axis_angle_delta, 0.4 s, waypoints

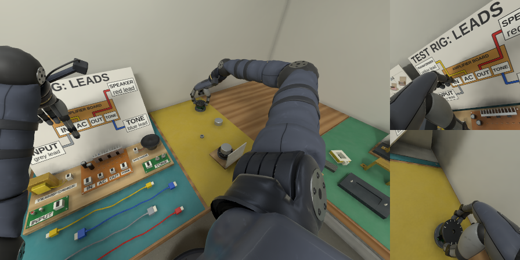R 504 -622 46, 1 1 -100, 96 29 1, 50, tips 15 15 124, 24 79 125, 6 80 125, -10 43 56, -22 41 51. L 604 -87 189, 0 0 -100, -100 0 0, 96, tips 15 12 123, 21 -106 124, 4 -106 125, -13 -107 122, -28 -104 102. Camera 102 -65 481, 45 -57 -68, -78 -62 0

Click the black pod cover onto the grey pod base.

right position: 0.0 -0.1 -0.4; rotation: -0.99 0.13 0.00 0.7; gripper: 3.5; thumb: 0.0 1.4 -0.2; index: -0.2 -0.7 -0.1; middle: 0.0 -0.8 -0.1; ring: 0.0 0.0 0.0; little: 0.0 0.0 0.0
left position: 0.0 0.0 0.0
